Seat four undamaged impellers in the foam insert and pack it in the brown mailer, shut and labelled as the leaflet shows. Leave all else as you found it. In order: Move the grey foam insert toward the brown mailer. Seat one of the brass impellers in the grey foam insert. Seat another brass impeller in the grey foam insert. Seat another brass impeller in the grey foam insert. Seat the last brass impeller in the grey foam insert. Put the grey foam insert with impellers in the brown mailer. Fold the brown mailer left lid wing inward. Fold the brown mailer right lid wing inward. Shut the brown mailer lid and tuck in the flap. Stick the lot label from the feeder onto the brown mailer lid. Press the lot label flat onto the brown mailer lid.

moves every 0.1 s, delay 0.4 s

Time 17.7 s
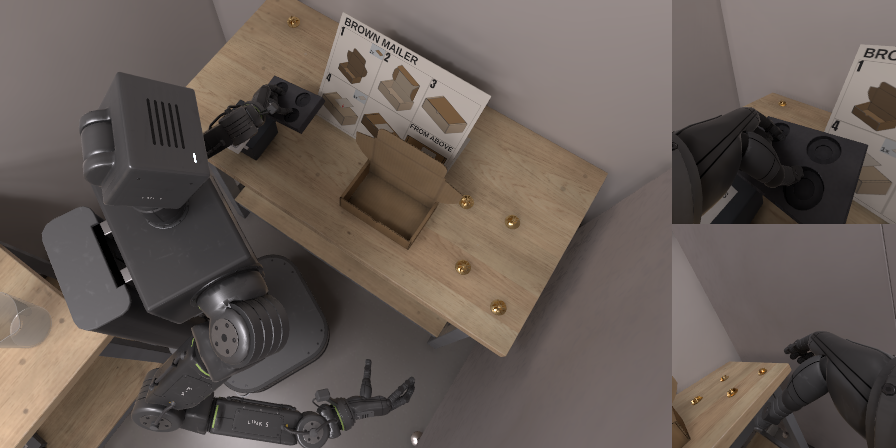C570 R526763262545536581589479460081t513490603i518589604m503590605r489590602l476588586e416734250 L466761428564573525532503405025t514485604i512432606m505462553r492464547l482465543e377749367

L523539471496499506500e522505483
L520541476496499506500t500487498i502515498e519504487
L515540483497499505500
L511537487
L506533493498500502500
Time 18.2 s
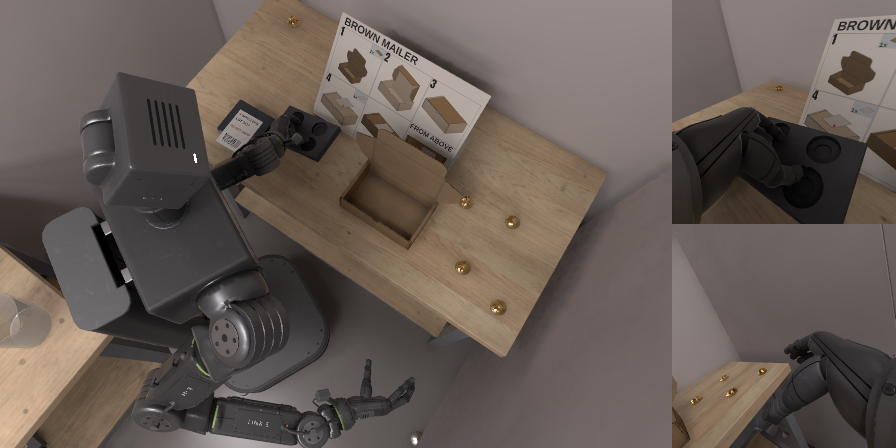C570 R526763262545536581589479460081t513490603i518589604m503590605r489590602l476588586e416734250 L477770411558578523535502406025t514484604i512432606m505462553r492464547l482465543e388753357

L503528496
L501522499
L500517500
Lt500491498i500510499
Lt500496499i500505499
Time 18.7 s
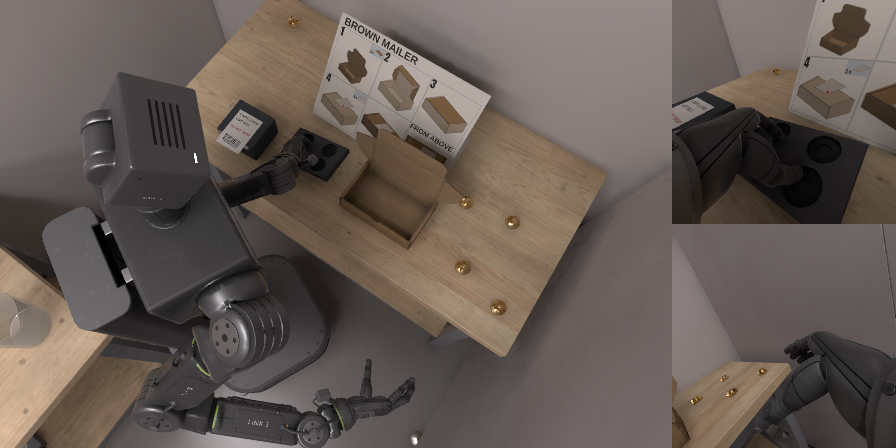C570 R526763262545536581589479460081t513490603i518589604m503590605r489590602l476588586e416734250 L482785405554582521536501407024t513484604i513433606m505462553r492464547l482465543e394754353

Lm500500501r500500501
Ll501500501
hold
Lt501494500i501506500m500501501
Lt501492499i501508500
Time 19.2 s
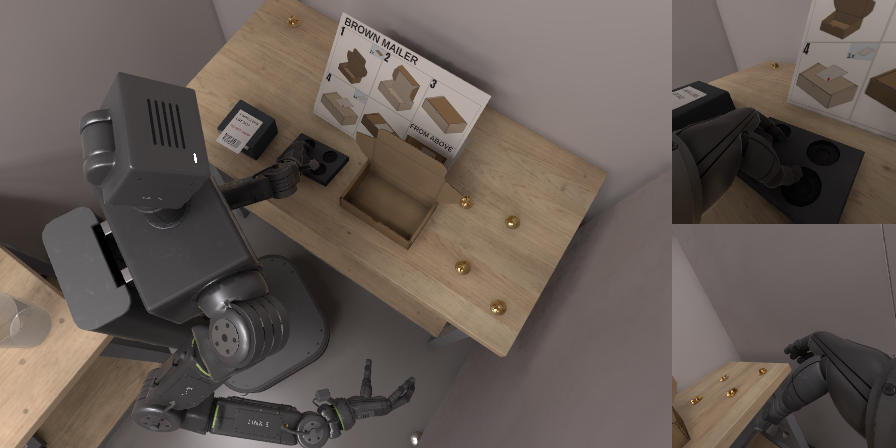C570 R526763262545536581589479460081t513490603i518589604m503590605r489590602l476588586e416734250 L482790405553582521536500407025t513484604i513433605m505462553r492464547l482465543e394754353

Lt501491499i501509500m500500499l500500499
L500501501t500494499i500506499r500499499
Lt500495499i500504499
Lm500500501r499500500l500500501
hold
Lt500493499i501508499r500501501l500501501
Lt500491499i501510499
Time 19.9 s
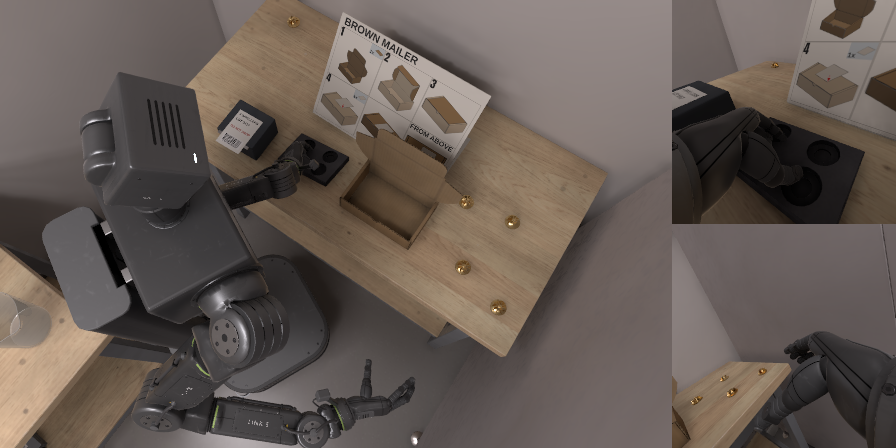C570 R526763262545536581589479460081t513490603i518589604m503590605r489590602l476588586e416734250 L482790405553582521536500407024t513484604i513433605m505462553r492464548l482465543e394754353

Lt500490499i501511499r500500499l500500499
L500501501m500500499
Lt500495499i500505500r500499500l500499500
Lt500501500i500499500m500500501r500500501l500500501
Li500498500m500500501
L500500501t500502500i500498500
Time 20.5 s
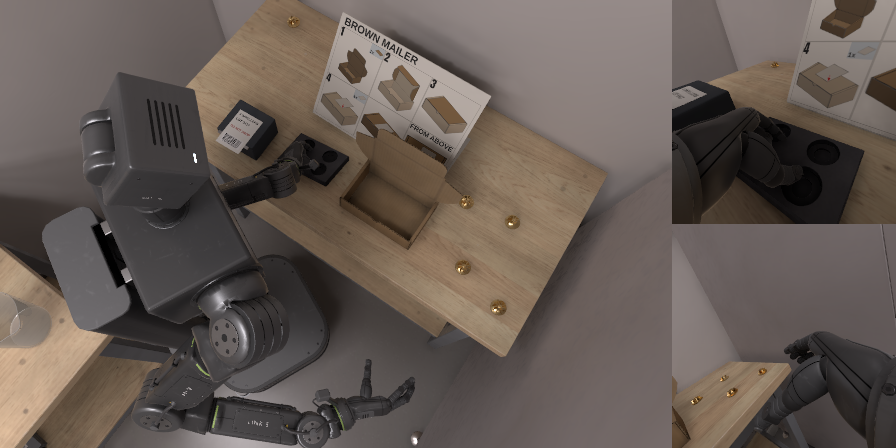C570 R526763262545536581589479460081t513490603i518589604m503590605r489590602l476588586e416734250 L482790405554582520536500407024t514484604i513433605m505462554r491465548l482465543e394754353

L500500501t500503500i500498500
Lt500505500i500496500
Lt499511500i500493500m500501503r500501502l501501502
Lm500501506r500502503l500501503
Li500499500m500501506r500501502l501501504
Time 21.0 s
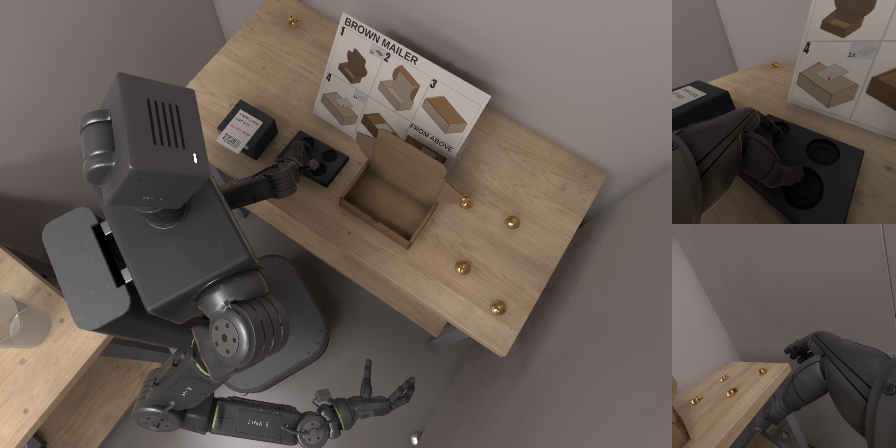C570 R526763262545536581589479460081t513490603i518589604m503590605r489590602l476588586e416734250 L482791405553582521536500407027t514486604i513430605m505462554r492464548l481465544e394754353

Lt499503500m500500504r500500502
L500499501m500500502r500500502l501501502
L500496500t499501500l500500501
L500487500t499498500i500502500m500500501r500500503l500500501
L500477501t500492500i500507500m500500499r500500501e500500500
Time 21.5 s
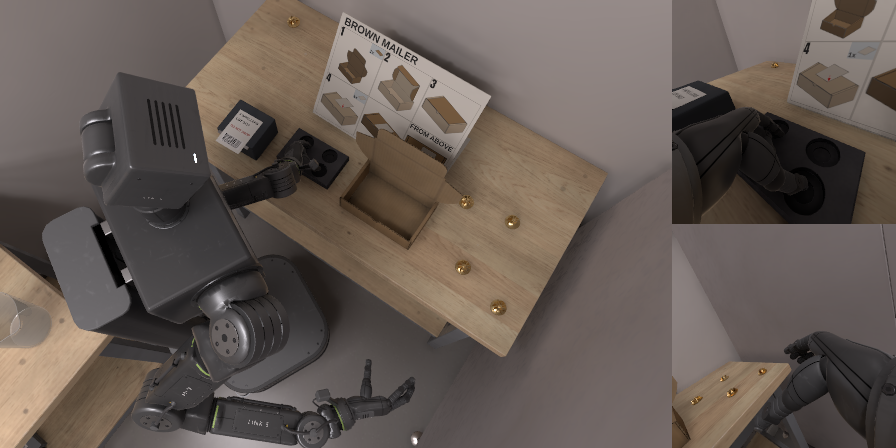C570 R526763262545536581589479460081t513490603i518589604m503590605r489590602l476588586e416734250 L482791405553582521536500407040t513497604i513424605m505464560r492466551l482467548e394754353

L498469512500499499500t501500500i499500500e501502506
L496465527501498499500t500501500i500498500m500500501r500500501l500500501e503504515
L493470545501498498500e503505524
L491479558501497498500e503505533
L490486567502497497500e503504538
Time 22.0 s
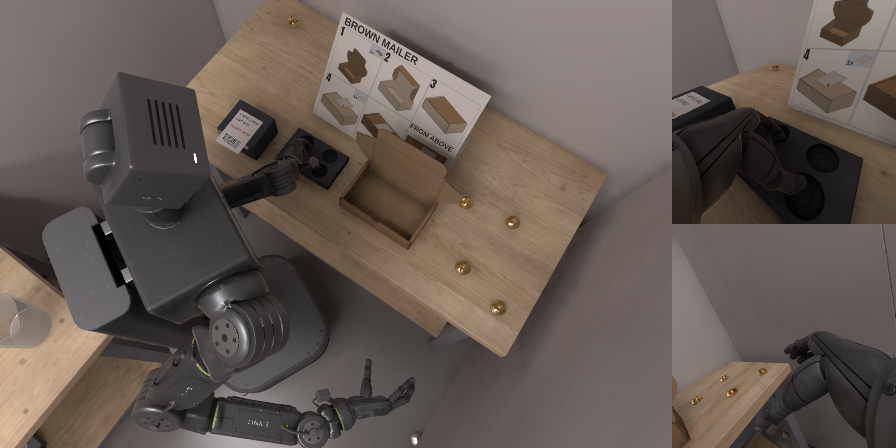C570 R526763262545536581589479460081t513490603i518589604m503590605r489590602l476588586e416734250 L482786405553582521536500407035t512494605i513429605m505464561r492466554l482467549e394754352

L489490571502497497500e502503541
L489492572502497497500e503501542
L489492572502497497500e503499543
L488493572502496497500e504497543
L488493572502496497500e504496543
